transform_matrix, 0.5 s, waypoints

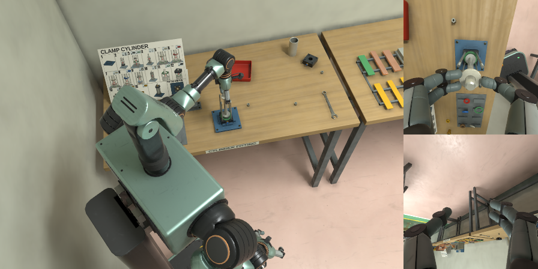R 284 -208 946, 51 12 -85, -23 97 0, 70, tips 0 -44 145, 12 43 147, -12 43 147. L 576 379 1041, 0 0 -100, -51 -86 0, 30, tips 0 25 130, 12 -22 131, -12 -23 131. Base. Camera -69 -425 2317, 28 47 -84, 77 -63 -9
right matrix: -0.827 -0.228 0.514 0.284 -0.195 0.974 0.117 -0.208 -0.528 -0.003 -0.849 0.946; gripper: 0.070; thumb: 0.000 -0.044 0.145; index: 0.012 0.043 0.147; middle: -0.012 0.043 0.147
left matrix: 0.862 -0.507 0.002 0.576 -0.507 -0.862 0.003 0.379 0.000 -0.003 -1.000 1.041; gripper: 0.030; thumb: 0.000 0.025 0.130; index: 0.012 -0.022 0.131; middle: -0.012 -0.023 0.131
base: 0.000 0.000 0.000

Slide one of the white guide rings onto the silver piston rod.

right matrix: -0.827 -0.228 0.514 0.284 -0.195 0.974 0.118 -0.208 -0.528 -0.003 -0.849 0.946; thumb: 0.000 -0.043 0.145
left gripper: 0.038; thumb: 0.000 0.028 0.129; index: 0.012 -0.027 0.131; middle: -0.012 -0.027 0.131
